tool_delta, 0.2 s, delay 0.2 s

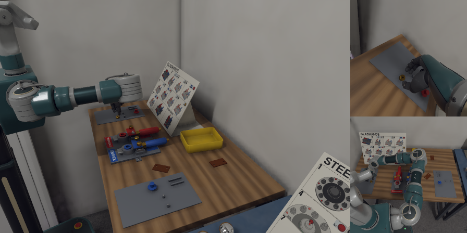R -327 603 1231, 1 100 0, -57 1 82, 29, tips 14 25 125, 24 69 125, 6 69 126, -10 40 66, -22 39 60. Base. Camera 1530, 0 46 89, 100 1 0

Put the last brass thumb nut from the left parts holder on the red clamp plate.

R500500528t500500500i500500500m500500500r500501499l500500500 B500500500
